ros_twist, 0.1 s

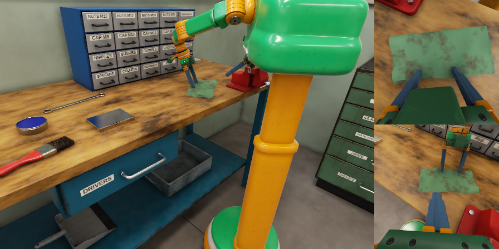R 237 145 987, 23 69 -68, 95 -30 1, 0. L 351 294 897, -10 -39 -91, -97 24 0, 72. Camera -830 361 1293, 88 -3 -48, -1 -100 4

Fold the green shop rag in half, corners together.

right_twist: {linear: {x: 0.000, y: 0.000, z: 0.000}, angular: {x: 0.00, y: 0.00, z: 0.00}}
right_gripper: {position: 0.000}
left_twist: {linear: {x: -0.010, y: 0.001, z: 0.010}, angular: {x: 0.04, y: 0.04, z: 0.00}}
left_gripper: {position: 0.076}
